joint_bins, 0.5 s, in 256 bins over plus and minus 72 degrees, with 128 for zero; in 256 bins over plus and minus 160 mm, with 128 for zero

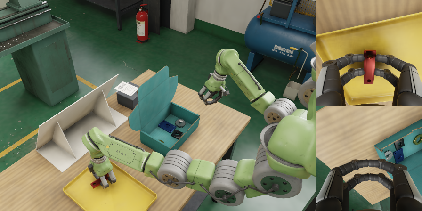R joints 9 -26 97 50 67 -144 -13, 500 -219 132, 17 14 -97, 39 90 20, 0, tips 19 -6 129, 18 4 130, -18 5 130, -18 -5 131. L joints 15 37 30 29 40 -118 13, 643 344 8, 0 0 -100, -98 21 0, 19, tips 18 18 129, 18 -17 129, -18 -17 129, -18 18 129. Torso joints 663. Base. Camera 67 713 1018, 46 -58 -67, -78 -62 0

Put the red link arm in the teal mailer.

128 128 125 130 126 130 126 1 128 128 128 128 128 128 128 128 128 128 128 128 122 105 163 141 154 89 139 9 128 128 128 128 128 128 128 128 128 128 128 128 134 128 128 128
